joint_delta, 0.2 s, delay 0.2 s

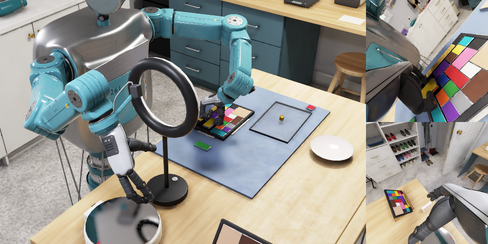R joints 103 43 -39 52 57 -102 71, 631 -432 329, 25 61 -75, 50 -75 -44, 96, tips 15 -12 123, 21 106 124, 4 106 125. L joints 96 34 -101 93 122 -93 -127, 396 156 31, 0 -14 -99, 100 -1 0, 13, tips 17 -27 107, 18 -65 108, 7 -45 66. Torso joints 284. Base. Camera 1172 -1025 1010, -50 66 -57, 80 60 -1

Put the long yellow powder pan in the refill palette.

R500500500501500500501500 L488494501484492502488497t499499499i501504498m500500500
